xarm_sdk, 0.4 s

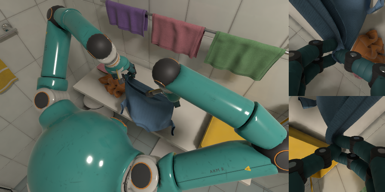R 344 -158 1166, 42 2 -91, 60 75 30, 0, tips 0 -3 141, 12 5 145, -12 1 143. L 328 60 1167, 43 2 -90, -68 66 -31, 0, tips 0 6 142, 12 -7 145, -12 -7 145. Base. Camera -22 -296 1667, 48 37 -79, 59 -81 -2
right.set_servo_cartesian([343.6, -157.6, 1166.2, 161.9, 17.7, 135.7])
right.set_gripper_position(0)
right.move_thumb(0.0, -2.7, 141.3)
right.move_index(11.5, 5.4, 144.8)
right.move_middle(-11.5, 1.2, 142.9)
left.set_servo_cartesian([327.7, 59.8, 1166.7, -161.1, 17.3, -128.3])
left.set_gripper_position(0)
left.move_thumb(0.0, 6.2, 142.5)
left.move_index(11.5, -6.9, 144.6)
left.move_middle(-11.5, -6.9, 144.8)
base.move(0.0, 0.0, 0.0)

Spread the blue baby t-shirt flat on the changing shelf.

right.set_servo_cartesian([381.7, -154.7, 1139.4, 160.4, 18.7, 135.2])
right.move_thumb(0.0, 10.7, 133.2)
right.move_index(11.5, -8.7, 137.4)
right.move_middle(-11.5, -8.6, 137.8)
left.set_servo_cartesian([365.6, 62.6, 1139.9, -159.6, 18.4, -127.7])
left.move_thumb(0.0, -10.8, 133.4)
left.move_index(11.5, 6.8, 138.3)
left.move_middle(-11.5, 8.0, 137.9)
